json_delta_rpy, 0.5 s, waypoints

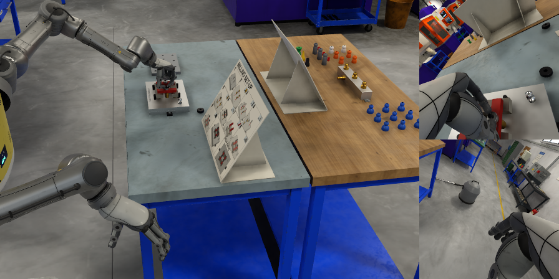R 502 -447 213, 0 0 -100, 94 -34 0, 104, tips 9 -10 133, 25 112 135, 6 113 135, -11 113 131. L 651 619 76, 1 1 -100, -86 -51 -1, 4, tips 17 -36 122, 18 -65 124, 7 -48 68, -11 -46 61. Base. Camera 530 -1290 1035, 13 83 -54, 99 -16 0

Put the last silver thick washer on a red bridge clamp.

{"right": {"position": {"x": -0.1, "y": 0.0, "z": 0.1}, "thumb": {"thumb_x": 0.0, "thumb_y": 0.1, "thumb_z": 0.0}}, "left": {"position": {"x": -0.2, "y": 0.4, "z": 23.8}, "grip": 0.09, "thumb": {"thumb_x": -1.1, "thumb_y": 3.9, "thumb_z": 0.1}, "index": {"index_x": -1.0, "index_y": -4.8, "index_z": 0.2}, "middle": {"middle_x": 0.0, "middle_y": 0.0, "middle_z": 1.0}, "ring": {"ring_x": 0.0, "ring_y": 0.0, "ring_z": 0.1}}, "base": {"forward": 0.0, "left": -0.1, "turn_left": 0.0}}
